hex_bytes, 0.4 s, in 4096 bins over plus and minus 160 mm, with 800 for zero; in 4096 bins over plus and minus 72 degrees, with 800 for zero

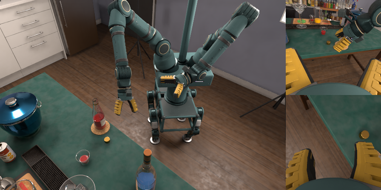R -71 755 655, 8 80 -60, -88 -22 -41, 63. L 130 659 731, -87 17 -47, -48 0 88, 87. Camera 869, 1 70 72, 100 -2 0

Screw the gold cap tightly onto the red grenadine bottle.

9699229A78CD6F36DE5D48008007FF800800800009
